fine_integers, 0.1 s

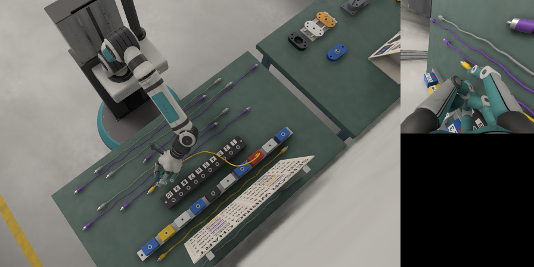R 626 -169 49, 8 -74 -67, 52 61 -60, 23, tips 0 21 113, 14 -5 147, -16 -16 87, -9 11 146, -23 -8 146. Base. Camera 944 -186 1311, -27 21 -94, 62 78 -1
62553,-16922,4926,6730,25448,-10876,2252,0,2106,11282,1351,-487,14653,-1555,-1587,8663,-890,1146,14644,-2308,-758,14647,0,0,0

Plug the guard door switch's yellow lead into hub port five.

62708,-17743,4558,6726,25451,-10876,2662,0,2837,10021,1303,-446,14606,-1265,-1682,9386,-929,1177,14584,-2278,-753,14635,7,1,2
